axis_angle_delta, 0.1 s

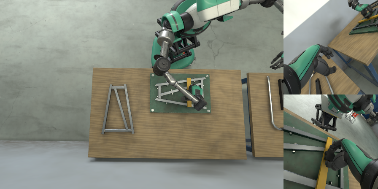R 527 -228 82, 0 -1 -100, -81 59 0, 38, tips 16 21 124, 24 74 126, 6 74 126, -10 40 64, -21 39 58. L 584 357 169, 27 -32 -91, -58 70 -42, 36, tips 15 -21 124, 23 -72 126, 6 -73 126, -10 -41 66, -21 -40 59. Base. Camera 527 -625 1200, -11 5 -99, 40 92 0

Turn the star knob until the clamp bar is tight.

right position: 0.1 -0.1 0.0; rotation: -0.01 -0.03 -1.00 16.3; gripper: 2.3; thumb: 0.2 3.4 -1.1; index: -0.2 -2.1 -0.6; middle: -0.1 -2.2 -0.8; ring: 0.0 0.0 -0.3; little: 0.1 0.0 -0.2
left position: 0.0 0.0 0.0; gripper: 3.6; thumb: 0.0 0.0 0.0; index: 0.0 0.0 0.0; middle: 0.0 0.0 0.0; ring: 0.0 0.0 0.0; little: 0.0 0.0 -0.1
base: 0.0 0.0 0.0
